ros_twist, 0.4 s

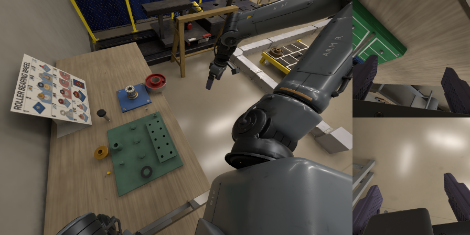R 200 -619 1021, 0 1 -100, -29 -96 -1, 94. L 199 189 989, -53 37 -76, -15 -93 -35, 94. Base. Head -66 60. Camera 187 -60 1514, 20 -45 -87, -91 -41 0

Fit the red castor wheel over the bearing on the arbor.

right_twist: {linear: {x: 0.000, y: 0.000, z: 0.000}, angular: {x: 0.00, y: 0.00, z: 0.00}}
right_gripper: {position: 0.094}
left_twist: {linear: {x: 0.000, y: 0.000, z: 0.000}, angular: {x: 0.00, y: 0.00, z: 0.00}}
left_gripper: {position: 0.094}
cmd_vel: {linear: {x: 0.019, y: -0.004}, angular: {z: -0.280}}
head: {pan: 0.00, tilt: 0.00}
